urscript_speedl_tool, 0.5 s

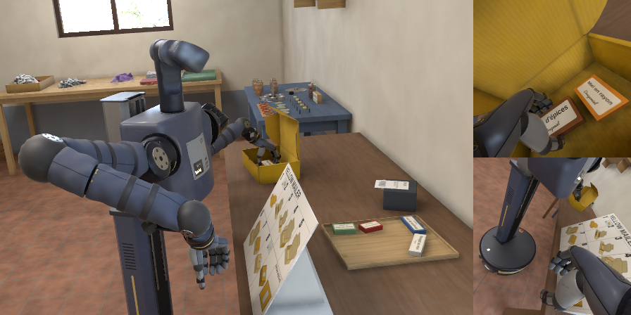R -111 602 985, 0 100 0, 15 0 99, 42, tips 15 18 124, 21 75 126, 4 75 125, -12 75 121, -28 78 109. L 101 717 2077, 0 100 0, -97 0 -24, 51, tips 15 -13 124, 21 -78 125, 4 -79 125, -13 -79 121, -28 -90 109. Base. Camera 1517, -2 31 95, 100 6 0

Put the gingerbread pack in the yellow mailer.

speedl(in_tool([0.000, 0.000, 0.000, 0.00, 0.00, 0.00]), a=5) # right
rq_move(144) # right
set_thumb([0.000, 0.000, 0.000]) # right
set_index([0.000, 0.000, 0.000]) # right
set_middle([0.000, 0.000, 0.000]) # right
set_ring([0.000, 0.000, 0.000]) # right
set_little([0.000, 0.000, 0.000]) # right
speedl(in_tool([-0.001, 0.000, 0.002, 0.00, 0.00, 0.00]), a=5) # left
rq_move(95) # left
set_thumb([0.000, 0.053, 0.007]) # left
set_index([0.000, -0.036, 0.004]) # left
set_middle([-0.001, -0.022, 0.003]) # left
set_ring([0.000, -0.018, 0.000]) # left
set_little([0.000, -0.011, -0.003]) # left
set_base([0.000, 0.000, 0.000])
